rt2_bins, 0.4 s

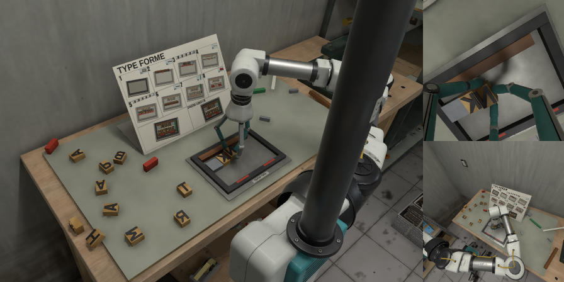R 443 -300 47, 0 0 -100, -88 -48 0, 26, tips 0 -27 199, 3 2 199, -24 15 199. Base. Camera -118 355 854, 53 -52 -67, -66 -75 5

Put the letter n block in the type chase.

0 128 131 125 128 128 128 238 128 128 128 128 128 128 128 128 128 128 128 128
